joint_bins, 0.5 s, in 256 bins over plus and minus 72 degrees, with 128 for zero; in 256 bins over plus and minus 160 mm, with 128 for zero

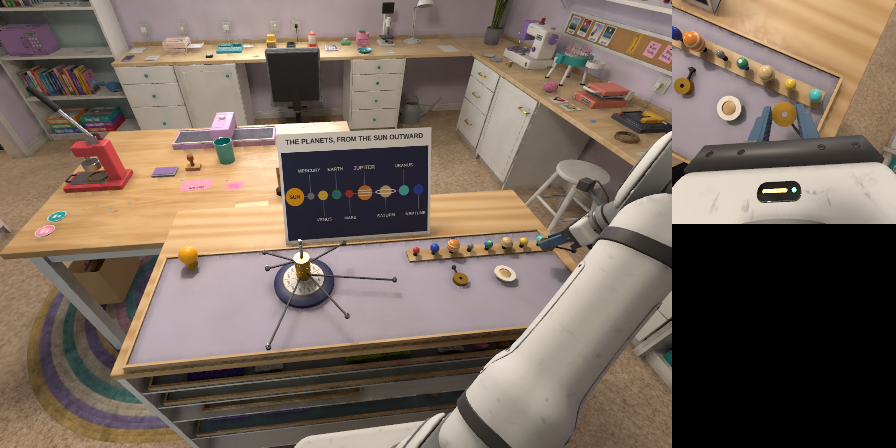R joints 56 40 86 36 57 75, 499 -452 91, 44 24 -87, 47 -88 0, 34. Torso joints 520. Base. Camera 7 140 658, 73 -8 -67, -11 -99 0

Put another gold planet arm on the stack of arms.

120 111 148 129 126 125 0 128 128 128 128
